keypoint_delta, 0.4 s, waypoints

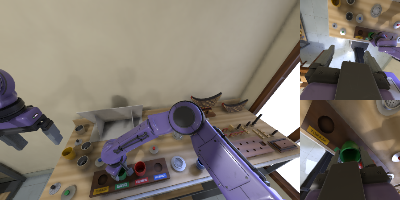R -158 632 229, 0 100 0, 39 0 92, 58. L -356 304 194, 0 100 0, 98 0 18, 94. Base. Camera 716, 0 58 81, 100 0 0

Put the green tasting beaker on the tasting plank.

R500510500502499513498499488 L500500500 B500500500
